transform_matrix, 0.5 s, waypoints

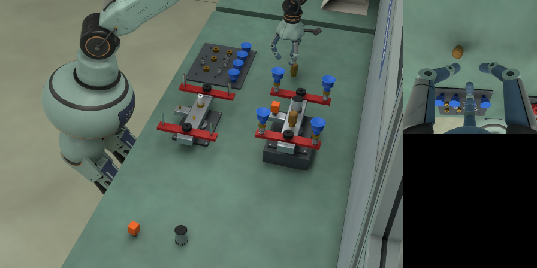R 573 226 98, -1 0 -100, -44 -90 1, 42, tips 0 -29 147, 26 15 146, -26 14 146. Base. Camera 780 -1466 1230, -22 71 -66, 96 29 -1
matrix: 0.898 -0.440 -0.007 0.573 -0.440 -0.898 -0.003 0.226 -0.005 0.006 -1.000 0.098; gripper: 0.042; thumb: 0.000 -0.029 0.147; index: 0.026 0.015 0.146; middle: -0.026 0.014 0.146
base: 0.000 0.000 0.000

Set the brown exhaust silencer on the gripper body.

matrix: 0.907 -0.422 -0.001 0.597 -0.422 -0.907 0.004 0.256 -0.003 -0.003 -1.000 0.081; gripper: 0.043; thumb: 0.000 -0.029 0.146
